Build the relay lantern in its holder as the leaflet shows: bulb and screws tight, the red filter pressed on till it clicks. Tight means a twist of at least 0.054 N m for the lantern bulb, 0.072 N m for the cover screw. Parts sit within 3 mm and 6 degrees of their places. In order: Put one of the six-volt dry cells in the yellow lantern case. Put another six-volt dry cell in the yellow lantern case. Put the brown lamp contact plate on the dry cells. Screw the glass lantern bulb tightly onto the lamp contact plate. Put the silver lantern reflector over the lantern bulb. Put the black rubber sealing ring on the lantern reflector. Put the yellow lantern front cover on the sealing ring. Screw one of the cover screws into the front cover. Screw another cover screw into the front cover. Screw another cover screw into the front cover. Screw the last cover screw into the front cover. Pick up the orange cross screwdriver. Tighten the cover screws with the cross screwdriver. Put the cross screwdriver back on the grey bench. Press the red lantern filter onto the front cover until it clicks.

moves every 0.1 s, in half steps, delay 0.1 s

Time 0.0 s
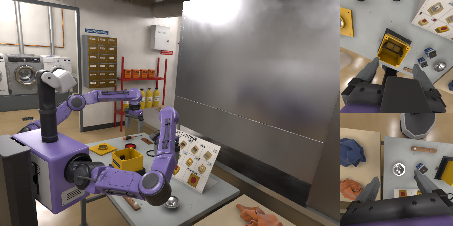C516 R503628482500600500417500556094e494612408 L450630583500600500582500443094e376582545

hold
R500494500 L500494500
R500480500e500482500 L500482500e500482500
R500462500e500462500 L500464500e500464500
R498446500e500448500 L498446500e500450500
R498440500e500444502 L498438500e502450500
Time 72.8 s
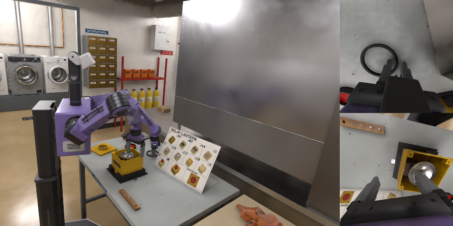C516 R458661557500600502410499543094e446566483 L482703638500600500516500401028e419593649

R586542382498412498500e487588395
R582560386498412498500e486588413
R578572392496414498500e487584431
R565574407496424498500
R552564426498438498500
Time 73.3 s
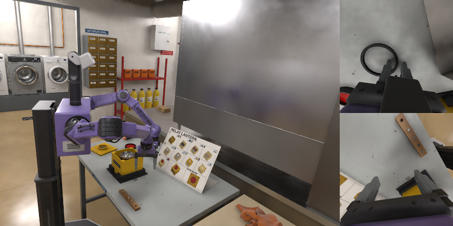C516 R477670531500600501403500477094e444585460 L481703638500600500516500401028e419593649

R532542454498460498500
hold
R502506492498494500500
hold
R500500500500500500500
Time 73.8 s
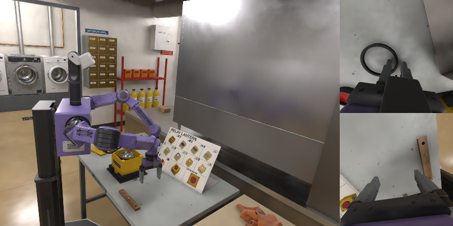C516 R484679521500600500413500450094e442592455 L481703638500600500516500401028e419593649

R500502500500500500460 L500500500500500500472
R500500500500500500460
R500500500500500500460
R500500500500500500472
R500500500
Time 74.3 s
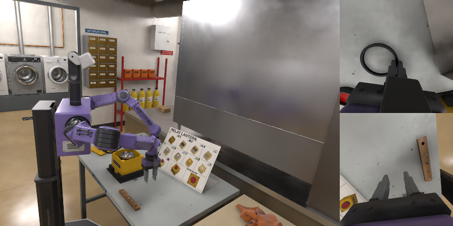C516 R484679521500600500414500450034e443592456 L481703638500600500516500401007e419593649

hold
R500500498500498500500 L500498500
R505500486500472500500 L500472498
R512500467500438500500 L500440492
R516498453500414500500 L499406472
R517500449500408498500 L497390448e479428485
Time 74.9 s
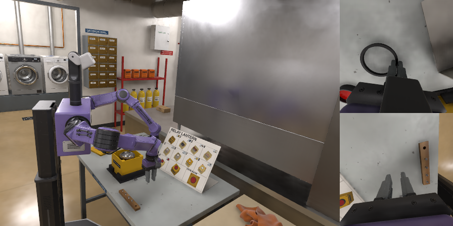C516 R485679519500600500422500437026e441593454 L482699638501600500516500401007e418589649

R512500463500432498500 L496386424e479428473
R505500480500464500500 L497394410e482436461
L497408396e489446449
L498424384e495458440
L496442374e501470432
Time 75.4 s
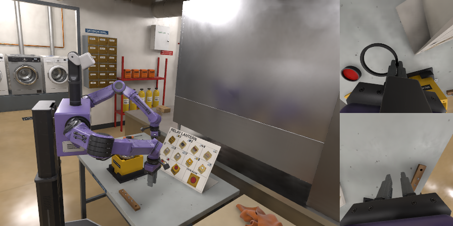C516 R487679512500600500457500410026e438597450 L481675622501600500516500401007e413574642

L495454366e506482426
L495464362e508492424
L497468364e508498424
L496474382e505502432
L497480406e505506444
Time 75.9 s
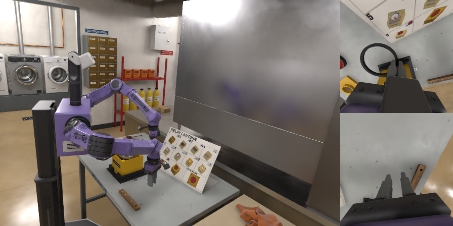C516 R487679512500600500457500410026e438597450 L480664592500600500516500401007e414570626

L497488440
hold
hold
hold
hold
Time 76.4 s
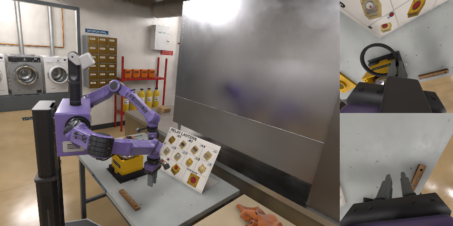C516 R487679512500600500457500410026e438597450 L480662579500600500516500401007e415570618

R500500500
B498500500
L500498500 B488500500
B472500500
B457500500
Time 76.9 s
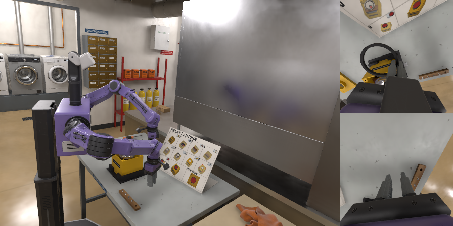C516 R486680512500600500457500410026e436597449 L479662579500600500516500401007e413570618

B448500500
L490494498 B444500499
B445500499
B453500500
B466500500
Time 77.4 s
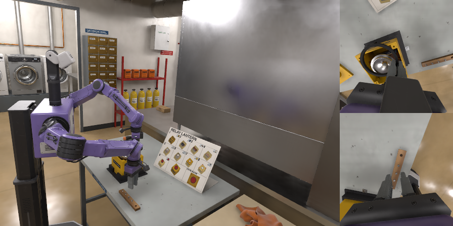C516 R460679503500600500457500410026e411597441 L453661570501600500516500401007e388570609

B481500500
hold
hold
hold
hold
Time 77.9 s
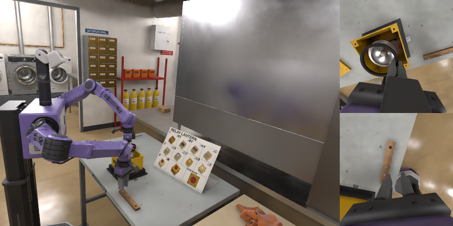C516 R451679500500600500457500410026e402597438 L444662567500600500516500401007e379570607

hold
L492520500
L492542500
L492542500
hold
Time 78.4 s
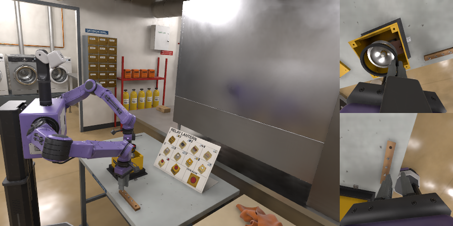C516 R451679500500600500457500410026e402597438 L443665567500600500516500401007e380571606

hold
hold
hold
hold
hold
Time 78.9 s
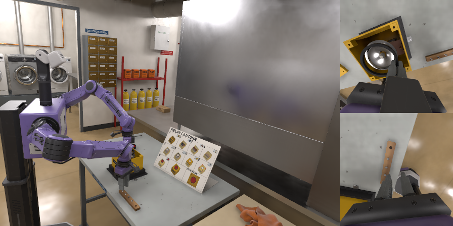C516 R451679500500600500457500410026e402597438 L443667567500600500516500401007e380572606

L502500502
L504502502
L506506502
L504510502
L502512500e506510508
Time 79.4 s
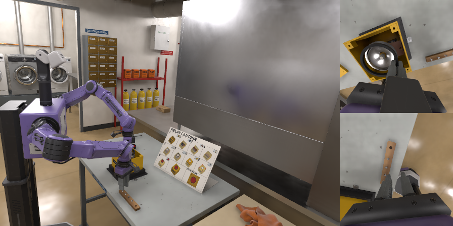C516 R452679500500600500457500410026e402597438 L443668567500600500516500401007e380573606

L500512500e507512510
L498512500e507512510
L500512500e506510508
L500510500
hold
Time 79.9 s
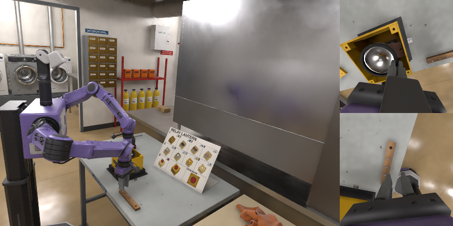C516 R452679500500600500457500410026e402597438 L444671567500600500516500401007e382575608

hold
hold
L498500500500500500515
hold
hold
hold
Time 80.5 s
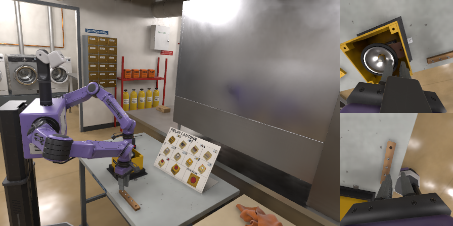C516 R452679500500600500457500410026e402597438 L444671567500600500516500401022e382576608

L498484504
L494454510
L479438529
L453452564
L429478593e450438576
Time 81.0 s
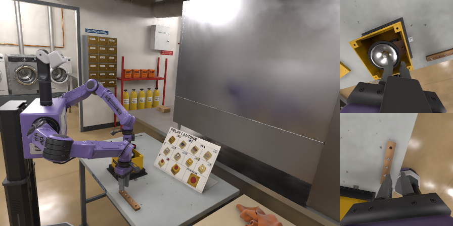C516 R452679500500600500457500410026e402597438 L442664570501600500516500401022e380571610

L416496612e444444587
L412506616e440454587
L412510616e436460583
L412510614e432466579
L412510614e430472577
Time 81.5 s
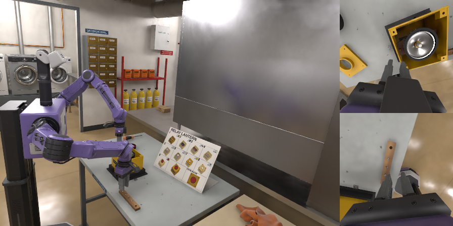C516 R452679500500600500457500410026e402597438 L424663594501600499516499401022e367559628

L410514616e426480574
L412520616e426486572
L412528614e428494569
L414538612e435502563
L417548608e441510557
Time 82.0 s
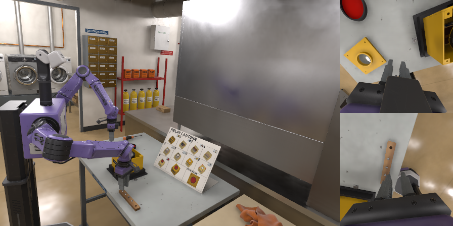C516 R452679500500600500457500410026e402597438 L405667620501600499516499401022e351554645

L419558606e451516554
L421564602e459520550
L423570600e466524546
L429568593e472526541
L440558579e476524533
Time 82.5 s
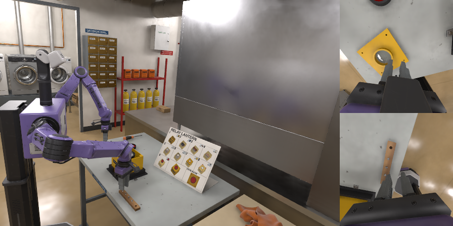C516 R452679500500600500457500410026e402597438 L387681643501600499516499401022e339558657

L455540556e485518523
L474522531e494508510
Le500502502
hold
hold
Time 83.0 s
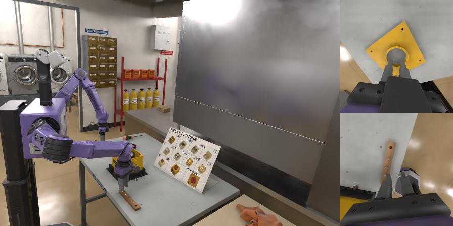C516 R452679500500600500457500410026e402597438 L380688652500600499516499401022e336562662

hold
hold
hold
L502506500500500500540
L502516500500500500540
L502532500500500500540
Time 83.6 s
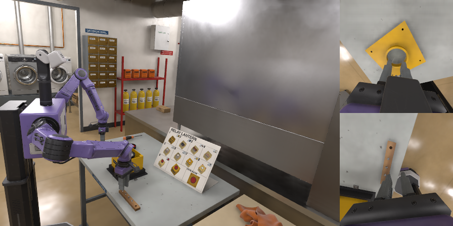C516 R452679500500600500457500410026e402597438 L380688652500600500516500401042e336562662

L502546500500500500537
L500556500e552530501
L500556500e550532500
L500538500e534522500
L500518498e516510499
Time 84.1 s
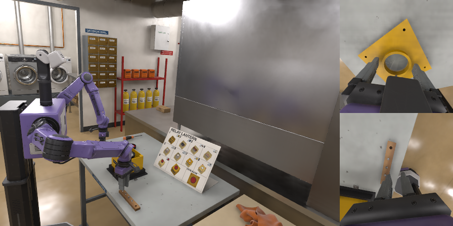C516 R452679500500600500457500410026e402597438 L381699652500600500516500401094e346567662

hold
hold
hold
hold
hold
L500500502500500500460
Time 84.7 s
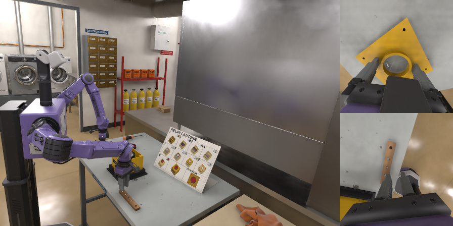C516 R452679500500600500457500410026e402597438 L381700652500600500516500401094e348568662

L500500500500500500460
L500500500500500500460
L500500500500500500490
L500480500500500500490
L500446500500502500490
L508410492500506500500e424454498
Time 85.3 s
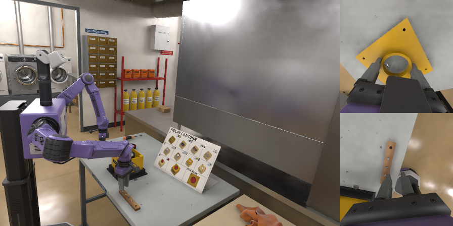C516 R452679500500600500457500410026e402597438 L381699652500600500516500401079e347568662

L519382481500508500500e416448490
L538380462500510500500e439454481
L561392441500510500500e479464471
L582414422500510500500e522476467
L596430413500510500500e552486463
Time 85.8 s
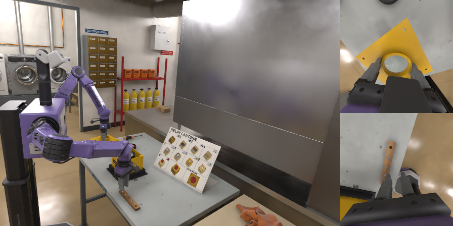C516 R451679500500600500457500410026e402597438 L386677646500600500510500401079e333558659

L601442407500512500500e566492457
L601446405500512500500e570496453
L601450403498510500500
L603456401498510500500
L605470399498510498500
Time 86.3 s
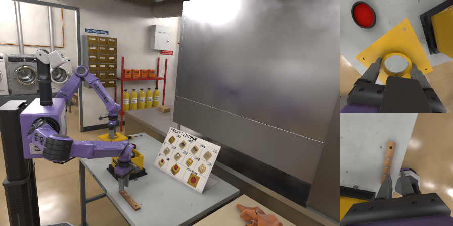C516 R452679500500600500457500410026e402597438 L408663627500600501502501400079e347556649

L607484397498510498500
L609500397498510498500e593538435
L607514399498510498500e593552433
L597522409500510498500e583558436
L580522424500508498500
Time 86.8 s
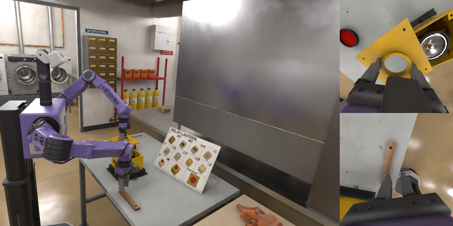C516 R452679500500600500457500410026e402597438 L432660605499600500495500400079e367561634

L555516445498506498500
L530508469
hold
hold
hold
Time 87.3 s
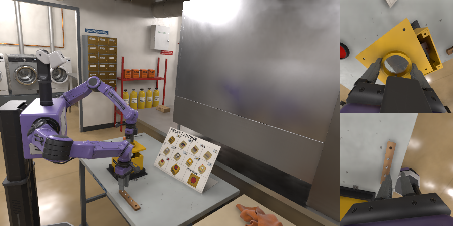C516 R452679500500600500457500410026e402597438 L443664593500600500491500400079e376569626

hold
hold
hold
hold
L498504468
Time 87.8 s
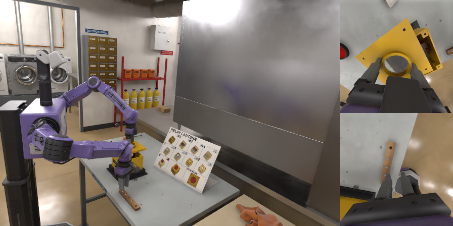C516 R452679500500600500457500410026e402597438 L443664593500600500491500400079e376569626

L495510436
L494512418
L494510424
L497504450
hold
